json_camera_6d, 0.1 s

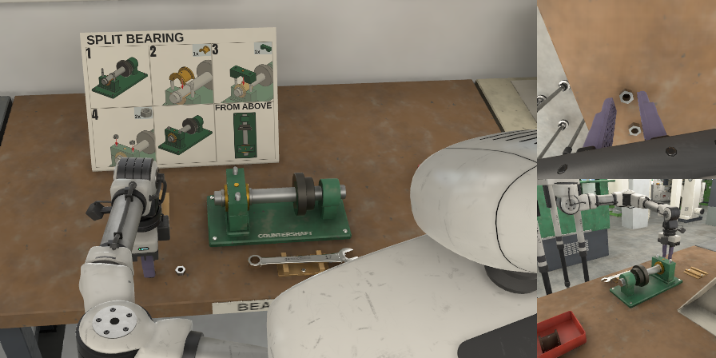R -226 160 1278, -3 73 68, -13 -68 72, 28. Camera 1908, 3 -73 -68
{"arm": {"position": [-0.226, 0.160, 1.278], "rotation": [-0.991, 0.069, -0.117, -0.133, -0.679, 0.722], "gripper": 0.028}}

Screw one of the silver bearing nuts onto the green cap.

{"arm": {"position": [-0.225, 0.163, 1.281], "rotation": [-0.991, 0.067, -0.116, -0.130, -0.681, 0.721], "gripper": 0.028}}
